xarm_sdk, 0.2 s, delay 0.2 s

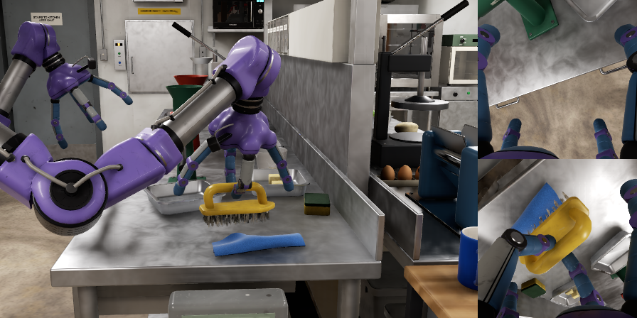R 617 -434 1017, 10 29 -95, 46 83 30, 19, tips 0 -17 177, 116 0 177, 0 22 177, -121 0 175. L 629 153 1092, 47 -23 -86, -37 -93 5, 195, tips 0 110 179, 110 0 179, 0 -110 179, -110 0 179. Camera -88 -1166 1308, 68 70 -22, 71 -70 0
right.set_servo_cartesian([616.7, -433.6, 1016.7, 162.5, -2.8, 151.7])
right.set_gripper_position(82)
right.move_thumb(0.0, -16.6, 176.8)
right.move_index(115.8, 0.0, 176.7)
right.move_middle(0.3, 22.0, 177.3)
right.move_ring(-121.0, 0.0, 175.4)
left.set_servo_cartesian([629.1, 152.6, 1091.7, 176.8, -31.1, -19.9])
left.set_gripper_position(850)
left.move_thumb(0.0, 109.7, 178.8)
left.move_index(109.8, 0.0, 178.8)
left.move_middle(0.1, -109.8, 178.8)
left.move_ring(-109.8, 0.0, 178.8)

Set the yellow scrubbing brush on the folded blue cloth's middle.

right.set_servo_cartesian([643.2, -457.6, 1000.4, 167.0, -3.8, 151.6])
right.set_gripper_position(20)
right.move_thumb(0.0, 0.0, 167.0)
right.move_index(116.6, 0.0, 176.5)
right.move_middle(0.3, -3.4, 162.0)
right.move_ring(-120.8, 0.0, 175.5)
left.set_servo_cartesian([629.3, 152.7, 1091.5, 176.6, -31.1, -19.9])
